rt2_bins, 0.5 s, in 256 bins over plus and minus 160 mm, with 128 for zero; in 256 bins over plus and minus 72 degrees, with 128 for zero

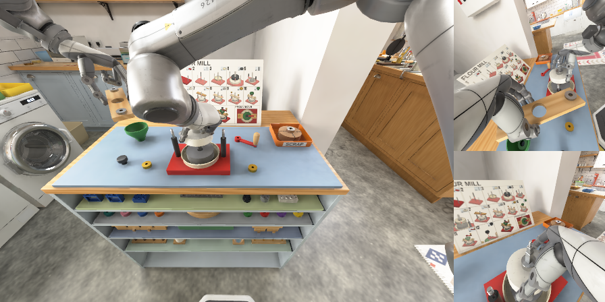R 534 98 136, 41 31 -85, 60 -80 0, 60, tips 10 -3 135, 16 98 136, 7 48 68, -11 47 60. L 577 332 221, -21 -16 -97, -58 81 -1, 43, tips 14 -20 134, 26 -79 135, 7 -80 136, -11 -47 60. Camera 141 4 381, 77 1 -63, 2 -100 0

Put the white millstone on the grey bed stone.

0 128 128 118 128 128 128 145 127 128 128 128 128 128 128 128 128 128 128 128 128 128 128 128 128 128 185 128 128 128 128 128 128 128 128 128 128 128 128
